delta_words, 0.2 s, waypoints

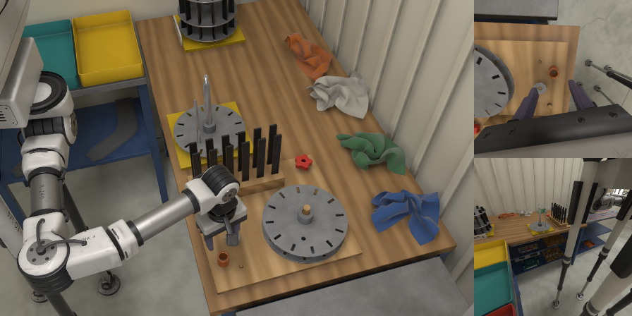R -39 1048 620, 0 100 1, -86 0 -51, 59. Base. Camera 1987, 0 77 64, 100 0 0

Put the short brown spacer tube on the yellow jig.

R right 2 down 37 near 8 tipnear 1 ccw 1 tipright 1 B501500500
